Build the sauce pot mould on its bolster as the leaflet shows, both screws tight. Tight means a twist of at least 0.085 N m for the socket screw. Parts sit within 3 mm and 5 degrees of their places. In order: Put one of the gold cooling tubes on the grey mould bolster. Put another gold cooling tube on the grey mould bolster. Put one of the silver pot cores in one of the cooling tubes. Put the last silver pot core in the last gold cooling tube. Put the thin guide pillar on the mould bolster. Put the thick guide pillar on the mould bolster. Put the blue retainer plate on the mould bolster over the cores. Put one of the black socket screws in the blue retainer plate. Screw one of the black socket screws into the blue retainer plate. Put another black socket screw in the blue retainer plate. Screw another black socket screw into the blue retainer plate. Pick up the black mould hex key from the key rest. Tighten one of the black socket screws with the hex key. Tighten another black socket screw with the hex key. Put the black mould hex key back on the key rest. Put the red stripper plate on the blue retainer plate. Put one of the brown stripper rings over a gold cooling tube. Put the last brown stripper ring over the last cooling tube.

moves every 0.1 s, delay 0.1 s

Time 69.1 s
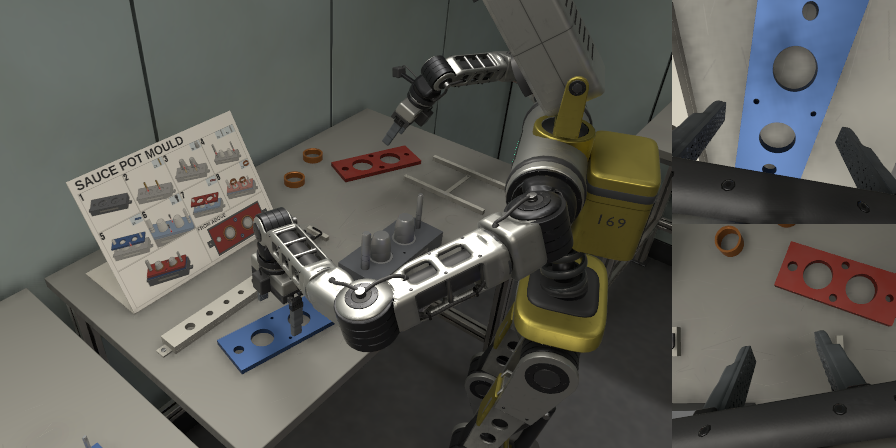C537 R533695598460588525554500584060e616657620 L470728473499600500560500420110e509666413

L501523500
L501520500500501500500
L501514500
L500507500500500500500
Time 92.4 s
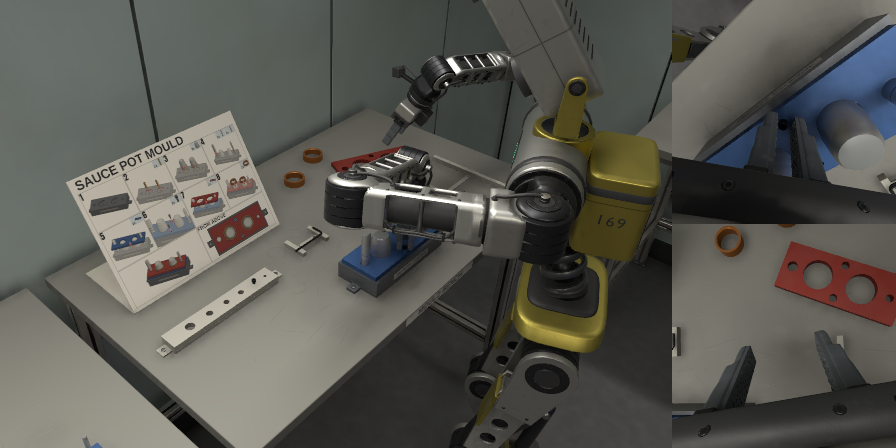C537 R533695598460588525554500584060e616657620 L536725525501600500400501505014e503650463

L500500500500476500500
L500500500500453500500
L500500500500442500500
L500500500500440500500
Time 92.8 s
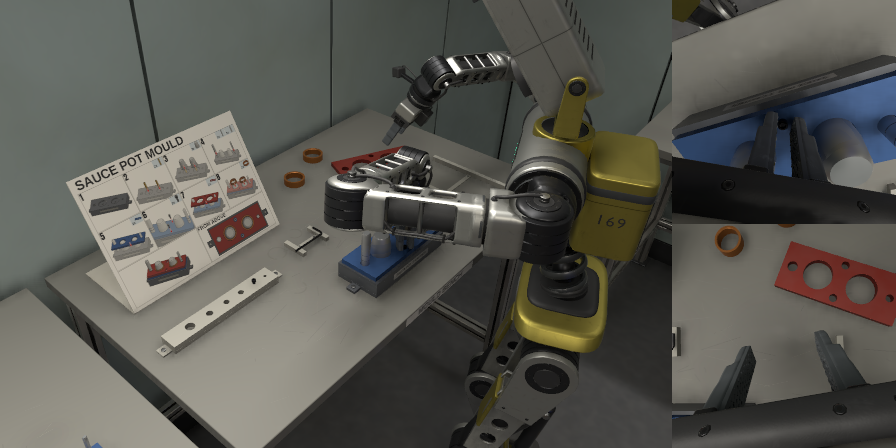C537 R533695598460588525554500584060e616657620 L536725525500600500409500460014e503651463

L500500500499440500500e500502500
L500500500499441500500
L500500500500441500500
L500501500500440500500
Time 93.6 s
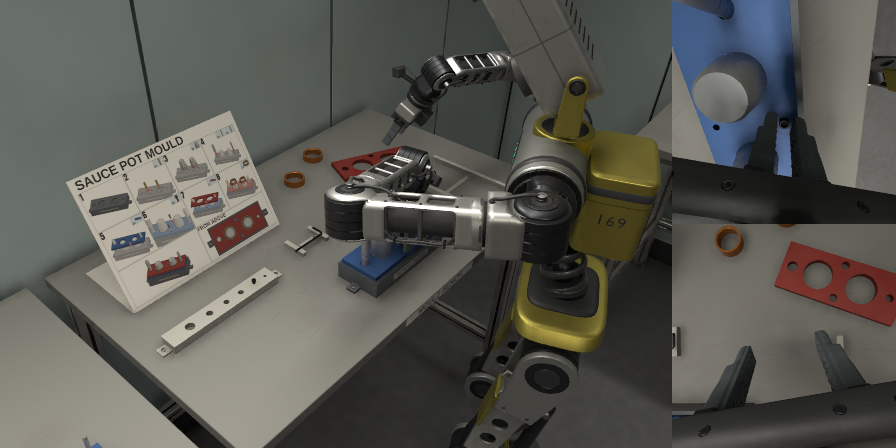C537 R533695598460588525554500584060e616657620 L536725525500600500559500419014e503656462

L500500500500440500500
L500500500500440500500
L501500500500441500500
L501500500500441500500e501505500
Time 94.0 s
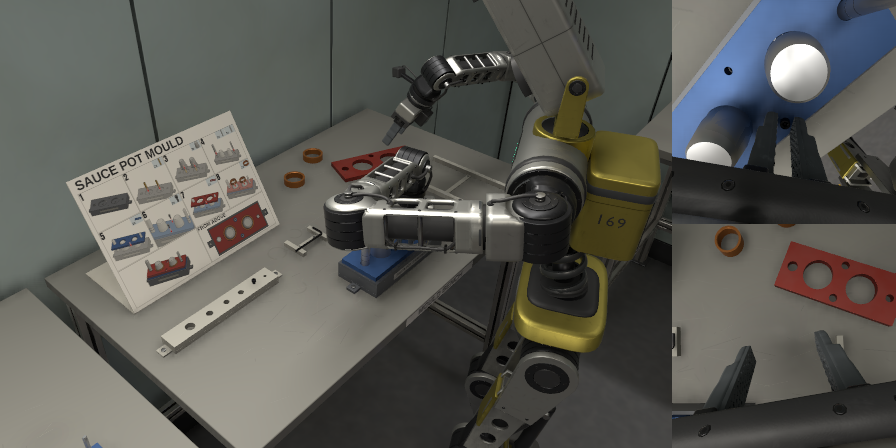C537 R533695598460588525554500584060e616657620 L536725525501600500600499495014e504659461

L500500500499440500500
L499500500500440500500
L500500500500440500500
L500500500500440500500
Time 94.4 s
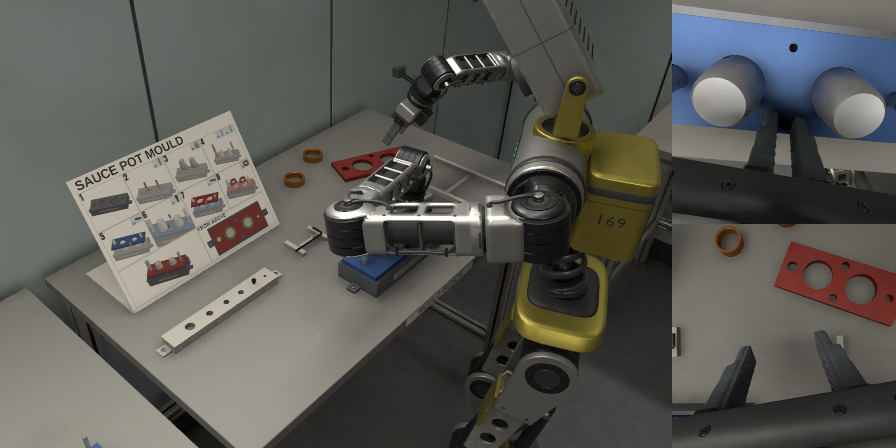C537 R533695598460588525554500584060e616657620 L536725525501600500567499574014e504662460

L500500501500440500500
L500500500499440500500
L500500500499441500500
L500500500500445500486
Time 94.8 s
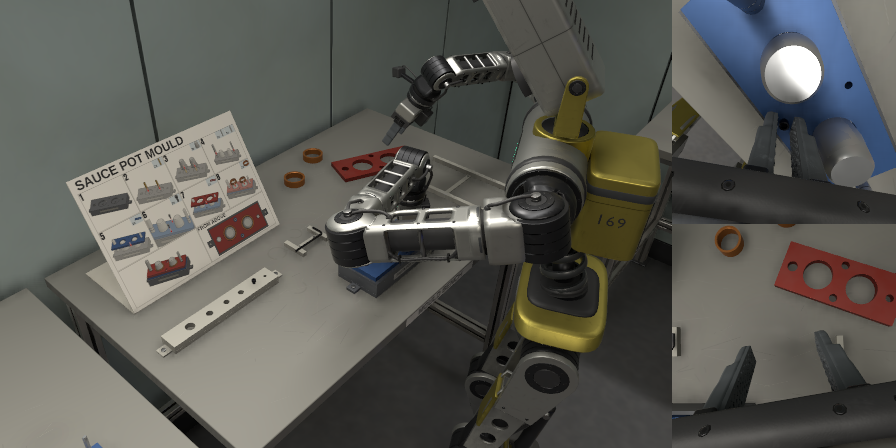C537 R533695598460588525554500584060e616657620 L536725525500600500484500599014e505667460

L500500500500465500500
L500500500500487500500
hold
L500501500500504500500
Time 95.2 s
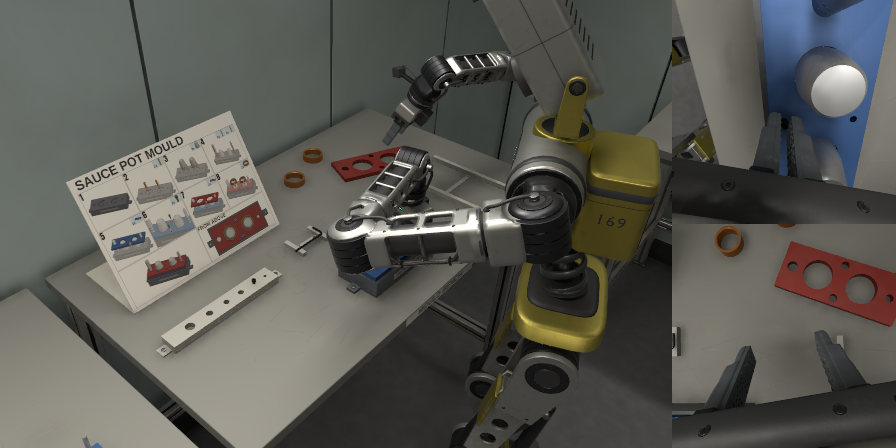C537 R533695598460588525554500584060e616657620 L536725525500600500445500583008e506670459

L500501500500525500500
L500501500500547500500
L500501500500558500500
L500501499500560500500
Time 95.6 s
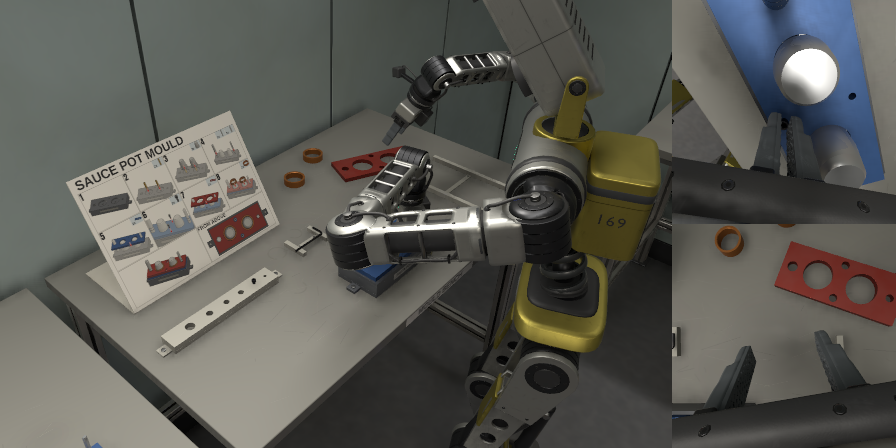C537 R533695598460588525554500584060e616657620 L536725525500600500488500599008e505668459

L500501499500560500500
L500501499500560500500e497487501
L500501499500560500500
L500501499500559500500
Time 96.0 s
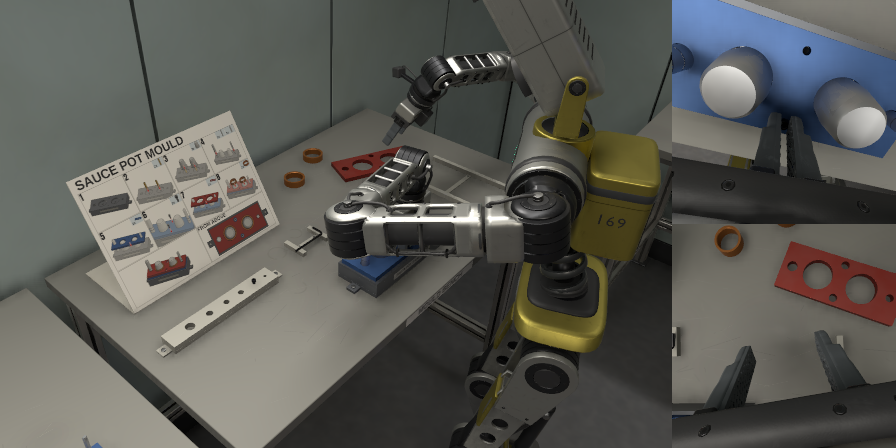C537 R533695598460588525554500584060e616657620 L536725525501600500570499571008e504663460

L500501499500559500500
L500501499500560500500
L500501499500560500500
L500501499500560501500
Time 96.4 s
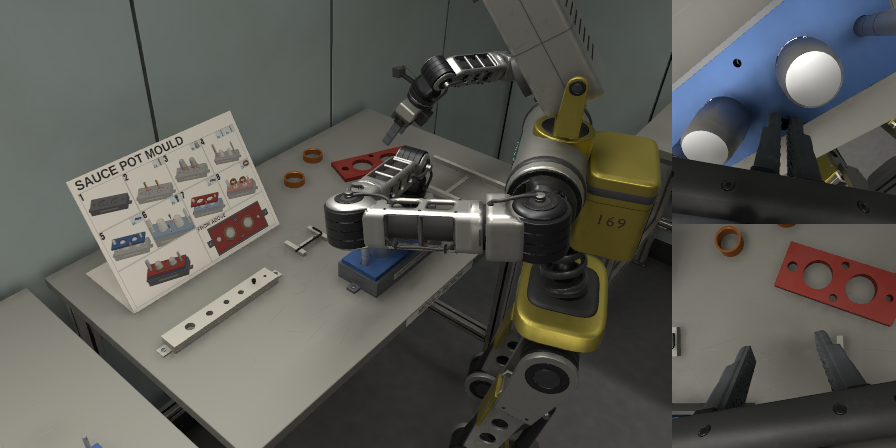C537 R533695598460588525554500584060e616657620 L536725525501600500600499491008e504659461

L499501499500560501500
L499501499500560500500
L499501499500560500500
L499501499500560500500
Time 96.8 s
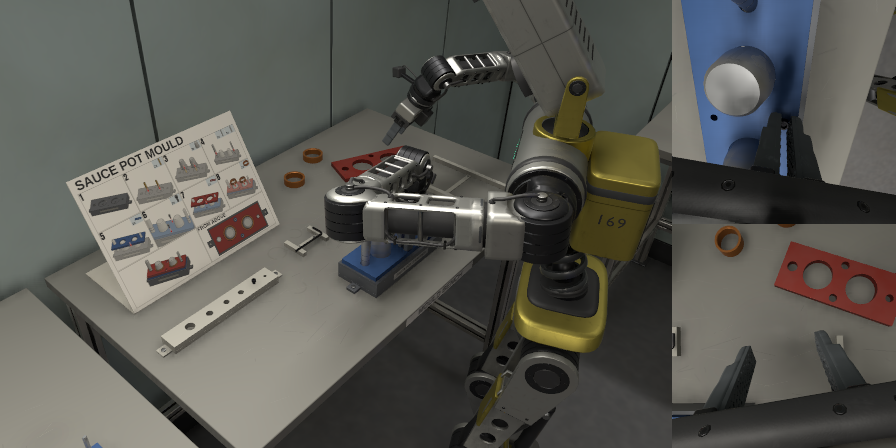C537 R533695598460588525554500584060e616657620 L537725525501600500555500417008e504656462

L499501499500560501500
L499501499500559501500
L499501499500559501500
L499501499500560500500
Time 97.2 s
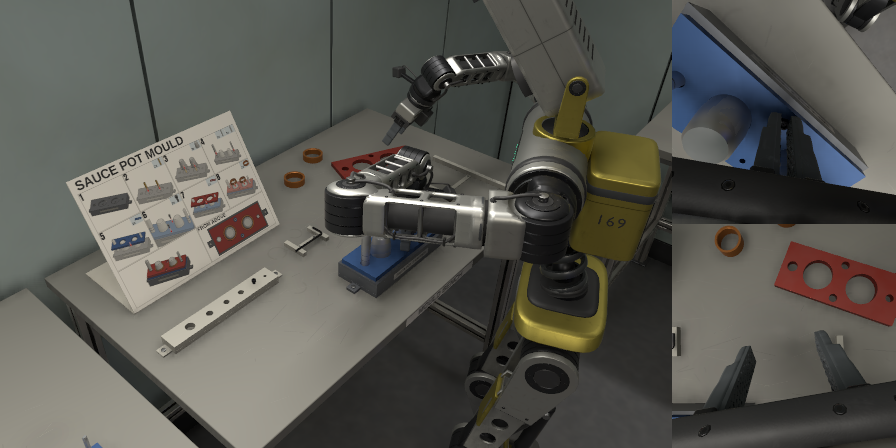C537 R533695598460588525554500584060e616657620 L537725525500600500470501405008e503654462

L499501500500560500500
L499501500500560501500
L499501500500560501500
L499501500500556501510
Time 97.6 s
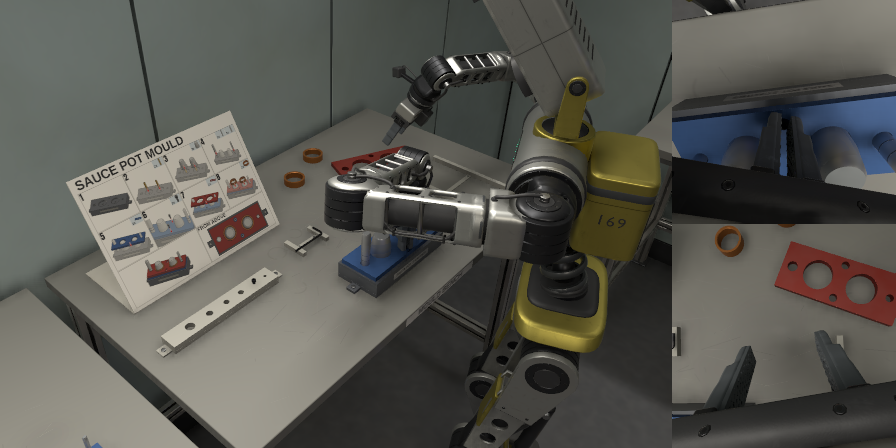C537 R533695598460588525554500584060e616657620 L536725525500600500407501464008e503651463

L499501500500535500506
L500501500500513500500
hold
L500500500500496500500
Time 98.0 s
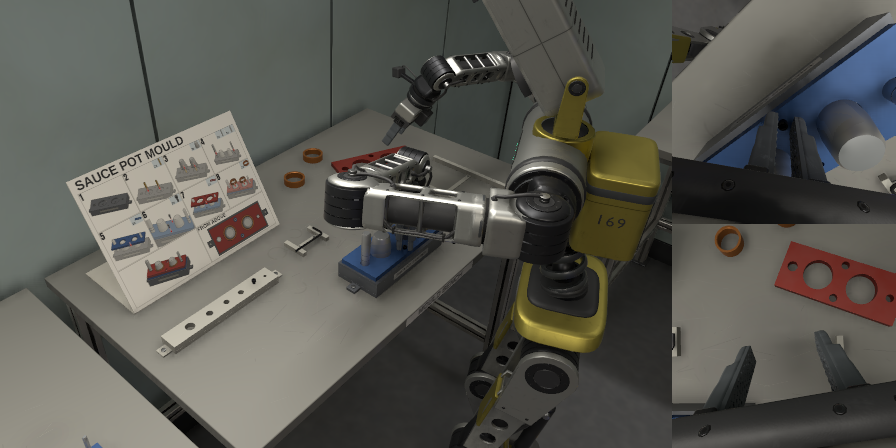C537 R533695598460588525554500584060e616657620 L536725525501600500400501506014e503650463

L500500500500475500500
L500500500500452500500e500500500
L500500500500442500500
L500500500500441500500
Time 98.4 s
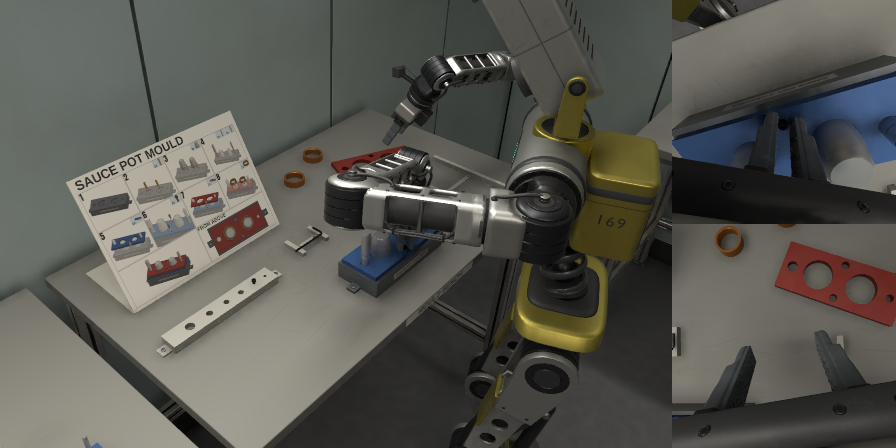C537 R533695598460588525554500584060e616657620 L536725525500600500409500460014e503651463

L500500500500440500500
L500500500499440500500
L500500500500440500500
L500500500500440500500
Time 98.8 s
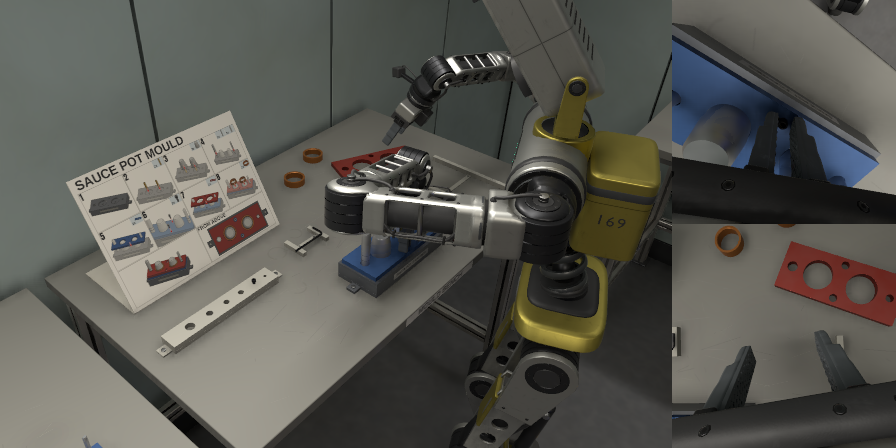C537 R533695598460588525554500584060e616657620 L536725525500600500474500404014e503653463

L500500500500440500500
L500500500500440500500
L500500500500440500500
L500500500500440500500
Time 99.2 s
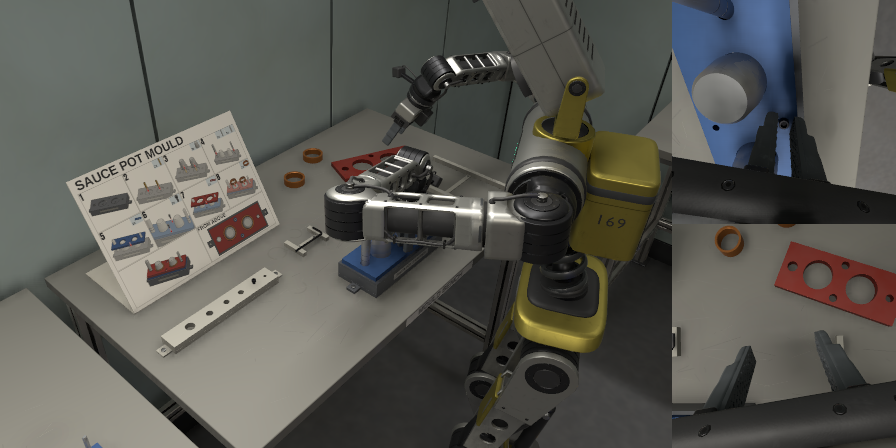C537 R533695598460588525554500584060e616657620 L536725525500600500559500419014e504656462

L500500500500441500500
L500500500500441500500e500505498
L500500500500440500500
L500500500500440500500
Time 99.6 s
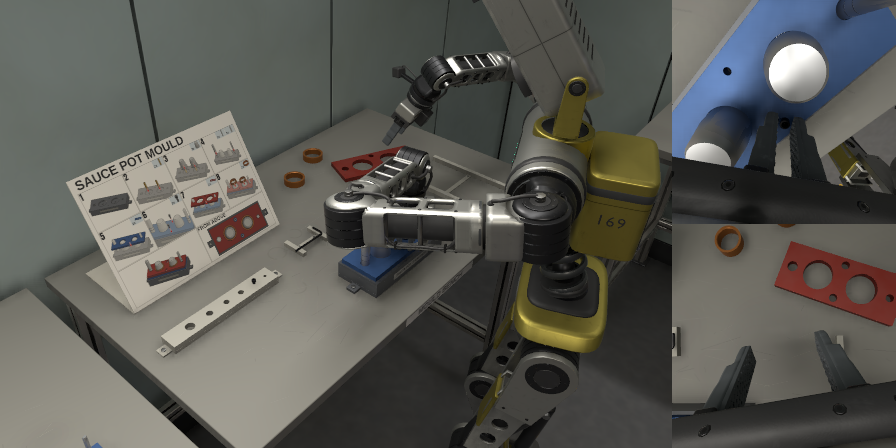C537 R533695598460588525554500584060e616657620 L536725525500600500600500494014e504659461

L500500500500440500500
L500500500500440500500
L500500500500440500500
L500501500499440500500
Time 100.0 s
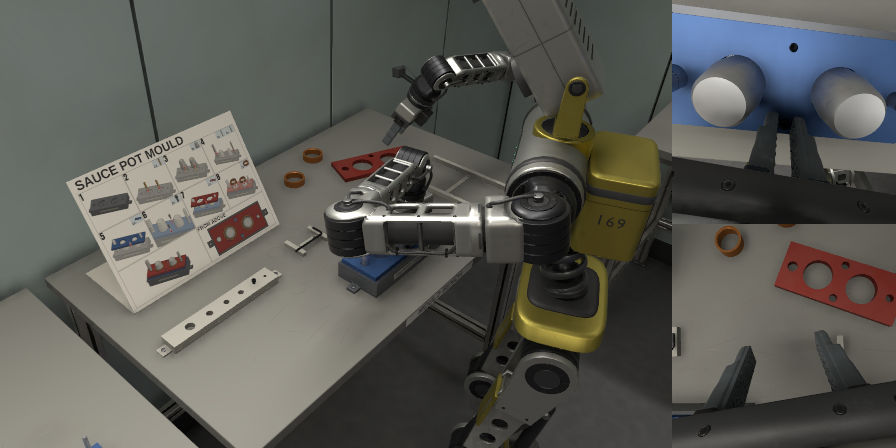C537 R533695598460588525554500584060e616657620 L536725525500600500567499574014e504662460

L500500501500441500500
L501500500500441500500
L500500500500440500500e502508499
L500501500499444500486
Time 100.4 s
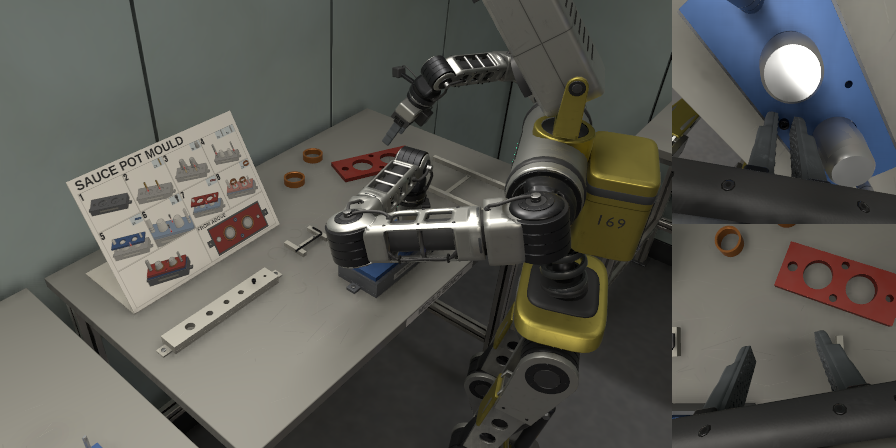C537 R533695598460588525554500584060e616657620 L536725525500600500485500599014e505667459

L500500500500465500500
L500500500500487500500
hold
hold
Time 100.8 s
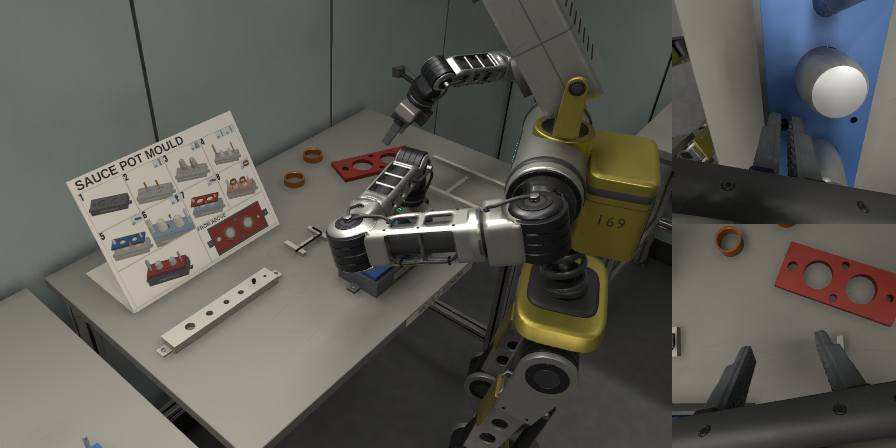C537 R533695598460588525554500584060e616657620 L536725525500600500445500583009e506669459

hold
L500500500500525500500
L500500500500550500500
L500500500500559500500
L500500499500559500500
